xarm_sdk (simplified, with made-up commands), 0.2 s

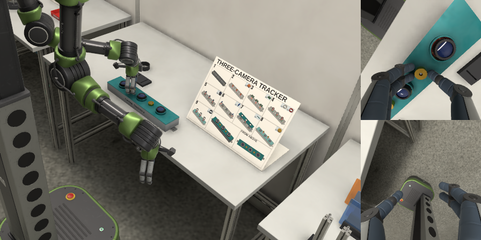R 165 -437 102, 0 0 -100, -80 -60 0, 73, tips 0 -46 145, 12 44 147, -12 45 146. L 469 19 62, -1 -1 -100, 82 58 -1, 26, tips 0 22 145, 12 -21 146, -12 -20 146. Base. Camera -489 -1139 1123, 58 51 -63, 71 -70 8
right.set_servo_cartesian([165.3, -437.0, 102.3, 180.0, 0.0, -53.4])
right.set_gripper_position(491)
right.move_thumb(0.0, -45.6, 145.5)
right.move_index(11.5, 44.1, 146.7)
right.move_middle(-11.5, 44.6, 146.3)
left.set_servo_cartesian([468.7, 19.2, 62.0, -179.3, 0.2, 125.3])
left.set_gripper_position(173)
left.move_thumb(0.0, 22.3, 144.8)
left.move_index(11.5, -21.0, 145.9)
left.move_middle(-11.5, -20.1, 146.3)
base.move(0.0, 0.0, 0.0)

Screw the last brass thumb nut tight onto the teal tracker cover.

right.set_servo_cartesian([165.5, -436.9, 102.2, 179.9, 0.0, -53.4])
right.set_gripper_position(490)
right.move_thumb(0.0, -45.2, 145.5)
right.move_index(11.5, 44.4, 146.7)
right.move_middle(-11.5, 45.2, 146.1)
left.set_servo_cartesian([469.2, 19.7, 63.3, -179.8, 0.0, 163.3])
left.set_gripper_position(177)
left.move_thumb(0.0, 22.6, 144.3)
left.move_middle(-11.5, -21.4, 146.3)
base.move(-0.3, 0.0, 0.0)
